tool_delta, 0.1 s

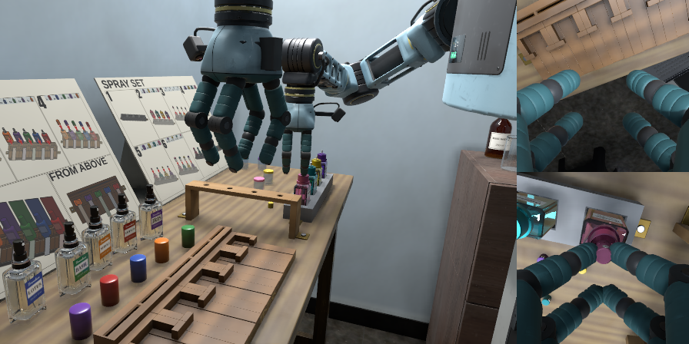R 84 198 762, 1 100 0, -10 0 -100, 5, tips 18 -10 130, 19 12 130, -19 5 130, -19 -5 130. L -18 95 422, 0 100 0, 67 0 74, 32, tips 19 24 131, 19 -24 131, -19 -24 131, -19 24 131. Base. Camera 301, 1 27 96, 100 -4 0

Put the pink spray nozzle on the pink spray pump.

R500500501500500500495t500512495i501479489m500483491r500517490 L500500500500500500499t500500500i500500500m500500500r500499500 B500500500
